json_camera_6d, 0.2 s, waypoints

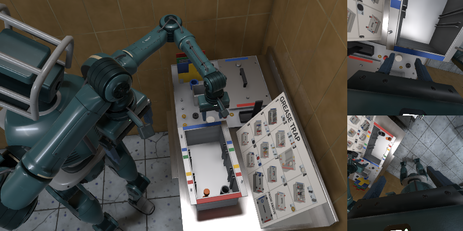R -96 54 677, 7 56 83, -57 70 -42, 110. L 155 3 1156, 7 56 82, -99 15 -2, 55. Base. Camera 1144, -7 -56 -83
{"right": {"position": [-0.096, 0.054, 0.677], "rotation": [0.815, 0.444, -0.372, -0.574, 0.701, -0.423], "gripper": 0.110}, "left": {"position": [0.155, 0.003, 1.156], "rotation": [0.138, 0.812, -0.567, -0.988, 0.152, -0.023], "gripper": 0.055}, "base": [0.000, 0.000, 0.000]}

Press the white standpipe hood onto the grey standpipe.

{"right": {"position": [-0.096, 0.054, 0.677], "rotation": [0.815, 0.443, -0.373, -0.575, 0.700, -0.424], "gripper": 0.110}, "left": {"position": [0.162, -0.024, 1.192], "rotation": [0.139, 0.814, -0.564, -0.988, 0.154, -0.023], "gripper": 0.055}, "base": [0.000, 0.000, 0.000]}
